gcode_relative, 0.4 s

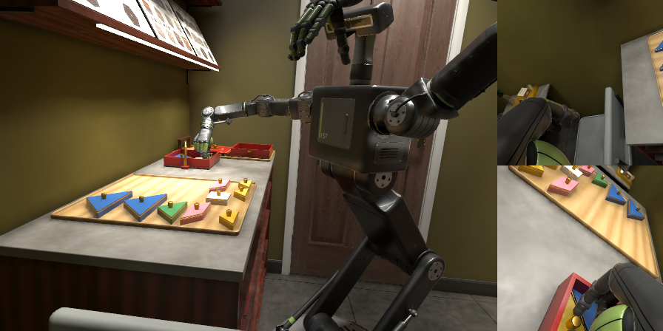R 332 -622 904, -1 4 -100, 52 85 3, 7, tips 15 31 124, 16 63 125, 7 43 66, -10 41 59, -22 41 52. L 342 253 1276, 0 0 -100, -100 0 0, 96, tips 15 12 123, 21 -106 124, 4 -106 125, -13 -107 122, -28 -104 102. Base. Camera 705 789 1196, -38 -90 -22, -93 38 4

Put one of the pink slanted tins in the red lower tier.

T1 G91 G1 X-0.2 Y0.3 Z4.6 A-0.4 B0.3 C0.0 S12.3
T1 M100 (thumb) -0.1 -4.0 0.0
T1 M100 (index) -0.6 4.2 0.1
T1 M100 (middle) 0.1 0.4 1.5
T1 M100 (ring) 0.1 -0.7 5.7
T1 M100 (little) 0.1 -1.2 2.6
